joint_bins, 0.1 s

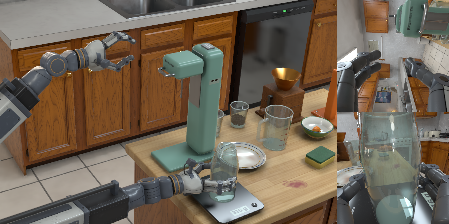R joints -10 83 118 -111 -20 -158, 817 -109 980, 99 -14 0, -14 -99 0, 76, tips 0 -49 145, 12 44 147, -12 44 147. L joints 8 123 25 14 -33 -12, 666 221 1291, 100 0 0, 0 0 -100, 39, tips 0 29 145, 12 -27 147, -12 -27 147. Torso joints 542. Camera -50 -1140 1930, 47 74 -49, 85 -52 4

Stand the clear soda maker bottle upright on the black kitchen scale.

128 128 128 128 128 128 161 128 126 128 128 128 128 128 129 128 128 128 128 128 128 128 81 128 128 128 128 128 128 128 128 128 128
